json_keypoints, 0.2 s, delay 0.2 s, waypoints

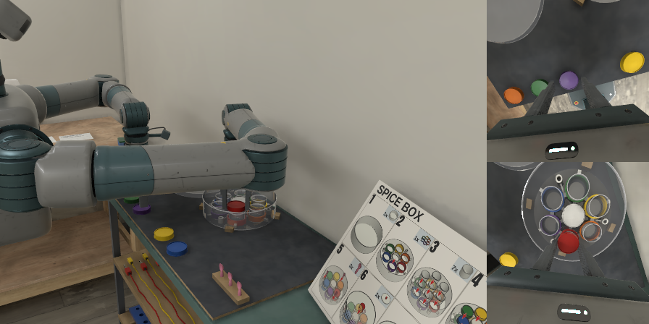R 619 -59 72, 0 0 -100, 78 -62 0, 54. L 414 156 52, 1 0 -100, -14 -99 0, 68. Base. Camera 5 -1057 646, 50 79 -35, 85 -53 2
{"right": {"points": [619.1, -58.5, 191.5, 590.5, -35.7, 71.4, 648.2, -81.5, 71.6]}, "left": {"points": [412.4, 155.9, 172.3, 407.1, 112.1, 52.3, 419.9, 199.4, 52.3]}, "base": [0.0, 0.0, 0.000]}

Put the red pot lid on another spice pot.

{"right": {"points": [619.7, -58.2, 190.0, 595.7, -39.3, 70.0, 644.0, -77.5, 70.1]}, "left": {"points": [404.6, 156.6, 169.5, 398.3, 112.7, 49.5, 411.1, 200.0, 49.4]}, "base": [0.4, 0.1, 0.000]}
